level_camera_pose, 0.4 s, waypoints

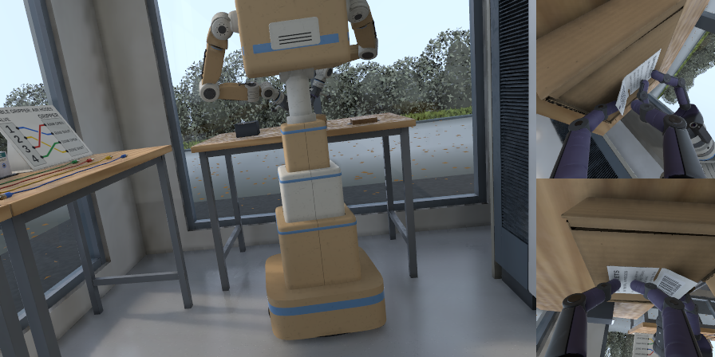R 187 101 2065, -50 87 1, 3 3 -100, 13, tips 0 -15 144, 0 14 144. L 162 91 1991, 70 56 45, 4 -66 75, 15, tips 0 16 146, 0 -15 146. Base. Camera 1004, -3 20 98, 99 13 0
R547525766450587501503503400013t500500500i500500500 L541523748570556545504434575015t500500500i500500500 B500500500

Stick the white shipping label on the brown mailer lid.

R544525766450586501503502400029t500490504i500507503 L541522747570555546504434575018i500496499
